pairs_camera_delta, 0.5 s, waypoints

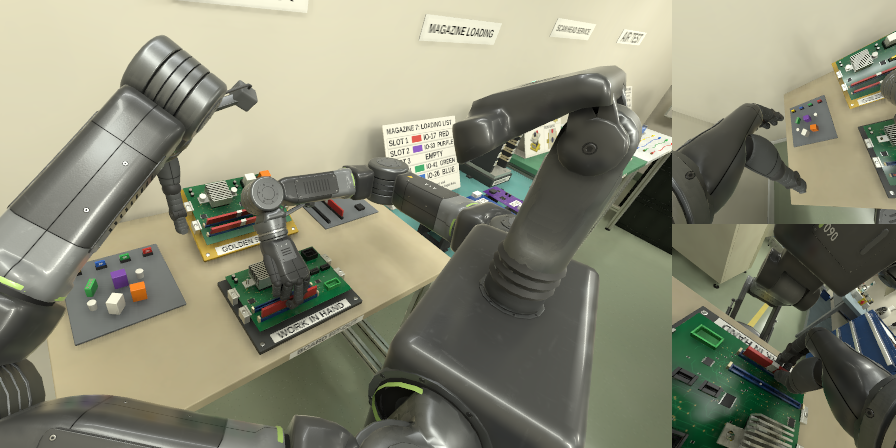R -94 155 741, -13 84 53, 62 49 -62, 0, tips 15 38 124, 23 53 126, 5 53 125, -10 43 56, -22 42 51. L -256 -24 497, -16 79 59, 80 45 -39, 96, tips 15 12 123, 21 -106 124, 4 -106 125, -13 -107 122, -28 -104 102. Camera 638, 16 -79 -59

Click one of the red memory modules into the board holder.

R: position x=+0 y=+0 z=+0 rotation rx=+0.0 ry=+0.1 rz=+0.0 grip=+12 thumb thumb_x=+0 thumb_y=-8 thumb_z=+0 index index_x=-1 index_y=+9 index_z=+0 middle middle_x=+0 middle_y=+8 middle_z=+0 ring ring_x=+0 ring_y=-1 ring_z=+1 little little_x=+1 little_y=+0 little_z=+1 | L: position x=+0 y=+0 z=+0 rotation rx=+0.0 ry=+0.0 rz=+0.0
